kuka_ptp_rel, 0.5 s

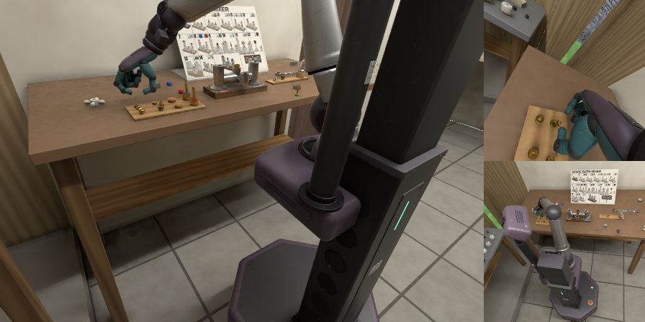R joints -20 24 13 92 27 38 -56, 485 341 888, 0 0 -100, 37 93 0, 15, tips 17 26 106, 17 68 107, 6 44 74, -10 40 66, -22 39 60. Torso joints 511. Base. Camera -298 524 1151, 69 -50 -53, -56 -83 5

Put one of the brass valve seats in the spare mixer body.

PTP_REL {A1 0.45, A2 2.45, A3 0.97, A4 1.39, A5 0.92, A6 -3.56, A7 -2.05}
GRIP(15.6)
